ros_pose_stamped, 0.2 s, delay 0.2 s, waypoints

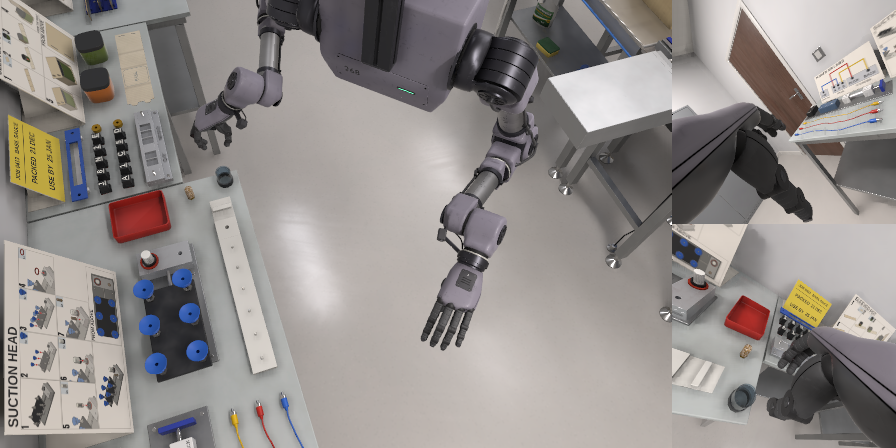R 176 -419 156, 0 0 -100, 51 -86 0, 44, tips 15 17 124, 23 76 126, 5 76 125, -11 40 66, -27 38 59. L 399 300 221, 50 0 -87, -87 0 -50, 96, tips 15 12 123, 26 -105 124, 5 -106 125, -16 -106 122, -40 -102 103. Base. Camera 847 280 1306, -45 -22 -87, -46 89 1
right_pose: {position: {x: 0.1759, y: -0.4195, z: 0.1565}, orientation: {x: 0.964, y: 0.264, z: 0.002, w: 0.001}}
right_gripper: {position: 0.0441}
right_thumb: {thumb_x: 0.0148, thumb_y: 0.0172, thumb_z: 0.1241}
right_index: {index_x: 0.0231, index_y: 0.0764, index_z: 0.1258}
right_middle: {middle_x: 0.0050, middle_y: 0.0762, middle_z: 0.1251}
right_ring: {ring_x: -0.0113, ring_y: 0.0400, ring_z: 0.0657}
right_little: {little_x: -0.0271, little_y: 0.0379, little_z: 0.0590}
left_pose: {position: {x: 0.3987, y: 0.3005, z: 0.2207}, orientation: {x: -0.683, y: 0.682, z: -0.184, w: 0.183}}
left_gripper: {position: 0.0960}
left_thumb: {thumb_x: 0.0150, thumb_y: 0.0120, thumb_z: 0.1231}
left_index: {index_x: 0.0259, index_y: -0.1054, index_z: 0.1244}
left_middle: {middle_x: 0.0050, middle_y: -0.1062, middle_z: 0.1253}
left_ring: {ring_x: -0.0161, ring_y: -0.1064, ring_z: 0.1217}
left_little: {little_x: -0.0397, little_y: -0.1020, little_z: 0.1032}
base: {forward: 0.0000, left: 0.0000, turn_left: 0.000}

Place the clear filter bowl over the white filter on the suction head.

right_pose: {position: {x: 0.1767, y: -0.4183, z: 0.1319}, orientation: {x: 0.964, y: 0.264, z: 0.002, w: 0.001}}
right_gripper: {position: 0.0581}
right_thumb: {thumb_x: 0.0148, thumb_y: 0.0090, thumb_z: 0.1241}
right_index: {index_x: 0.0242, index_y: 0.0838, index_z: 0.1256}
right_middle: {middle_x: 0.0050, middle_y: 0.0847, middle_z: 0.1251}
right_ring: {ring_x: -0.0114, ring_y: 0.0400, ring_z: 0.0658}
right_little: {little_x: -0.0274, little_y: 0.0379, little_z: 0.0585}
left_pose: {position: {x: 0.3988, y: 0.3003, z: 0.2206}, orientation: {x: -0.683, y: 0.682, z: -0.184, w: 0.183}}
base: {forward: 0.0000, left: 0.0002, turn_left: 0.000}
